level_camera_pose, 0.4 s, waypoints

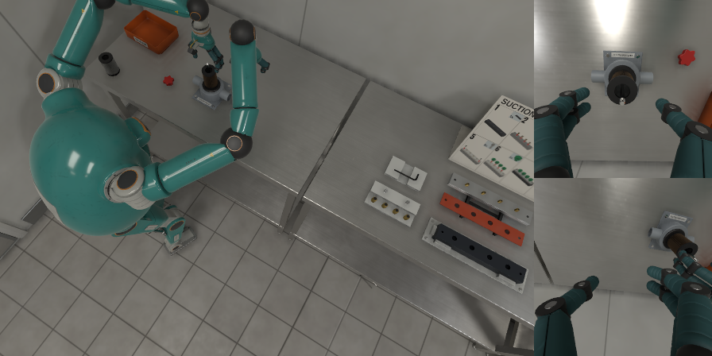R -19 896 785, 9 94 34, -96 -1 27, 67, tips 0 -43 146, 12 41 147, -12 41 147. L -192 995 894, -1 100 0, -85 -1 52, 92, tips 0 55 145, 12 -54 147, -12 -54 146. Base. Camera 2088, 4 92 38, 100 -4 0
R495724446509594534404499527067t500500500i500500500m500500500 L452749473499600500415499552092t500500500i500500500m500500500 B500500500

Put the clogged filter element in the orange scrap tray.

R494725439512595528408500538101t500480500i500521500m500521500 L452757473499600500415499552065t500485500i500512500m500512500
